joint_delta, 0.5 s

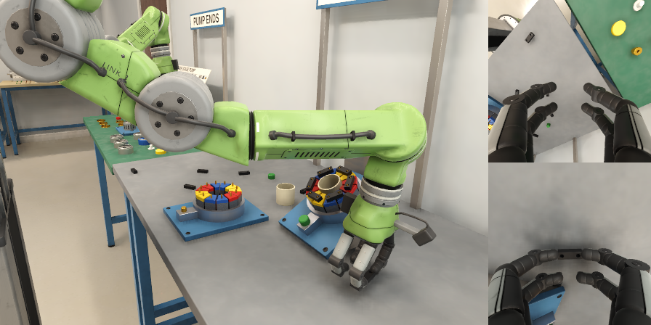R joints 25 -16 62 43 148 116 -81, 438 -336 890, -4 13 -99, -96 -30 0, 29, tips 18 -22 131, 18 23 131, -18 17 128, -18 -18 128. L joints 46 -23 87 49 128 148 -53, 386 459 1080, 11 -9 -99, 64 77 0, 40, tips 19 28 146, 18 -28 146, -18 -27 146, -18 28 147. Torso joints 848. Base. Camera 13 -710 1263, 46 83 -31, 87 -49 -1

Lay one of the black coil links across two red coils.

R482460633518414672495485t500502499i500495498m500503501r500498501 L500500500500500500500501t500500500i500500500m500501499r500500500 B500500500
